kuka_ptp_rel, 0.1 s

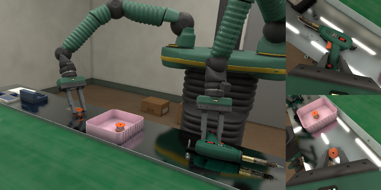R joints 69 75 20 68 10 58 -129, 399 -513 20, 26 49 -83, 88 -47 0, 34. L joints -24 52 15 125 -112 30 158, 393 26 19, 38 10 -92, 25 -97 0, 38. Torso joints 605. Camera 1124 60 373, -89 -35 -29, -38 92 5

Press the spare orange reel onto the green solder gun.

R: GRIP(0.0)
L: GRIP(28.7)
